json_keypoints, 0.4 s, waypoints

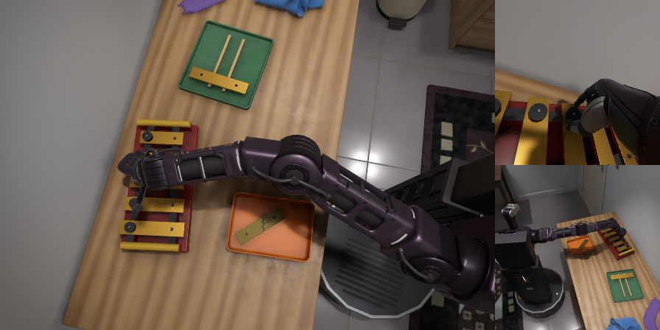R 143 -802 86, 16 -4 -99, -21 -98 1, 16, tips 13 19 104, 13 60 105, 6 36 58, -8 34 50, -18 34 45. Base. Camera 194 -478 892, -23 -10 -97, -38 93 -1
{"arm": {"points": [123.4, -797.5, 204.1, 146.6, -784.6, 85.7, 139.0, -820.0, 85.8], "thumb": [12.7, 19.4, 104.0], "index": [13.5, 60.3, 105.4], "middle": [5.7, 36.3, 57.6], "ring": [-8.1, 33.8, 50.1], "little": [-18.1, 33.6, 45.2]}, "base": [0.0, 0.0, 0.000]}

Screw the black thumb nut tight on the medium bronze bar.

{"arm": {"points": [168.9, -782.8, 201.4, 135.2, -786.9, 84.9, 156.8, -816.2, 85.3], "thumb": [12.1, 18.7, 104.0], "index": [14.1, 61.2, 105.3], "middle": [5.7, 36.3, 59.9], "ring": [-8.1, 34.0, 54.4], "little": [-17.2, 33.2, 48.9]}, "base": [-0.1, 0.0, 0.000]}
